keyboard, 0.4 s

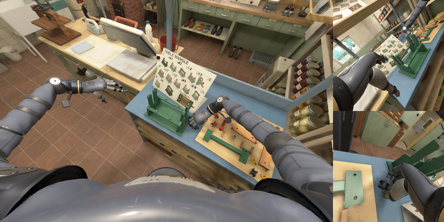R 197 714 327, -10 99 -4, -93 -11 -34, 42, tips 15 18 124, 21 75 126, 4 75 125, -12 76 122, -27 78 109. L -282 496 398, 41 90 15, -84 44 -33, 96, tips 15 12 123, 21 -106 124, 4 -106 125, -13 -107 122, -28 -104 102. Base. Camera 747, 0 85 52, 100 0 0

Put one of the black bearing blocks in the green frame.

R> f16
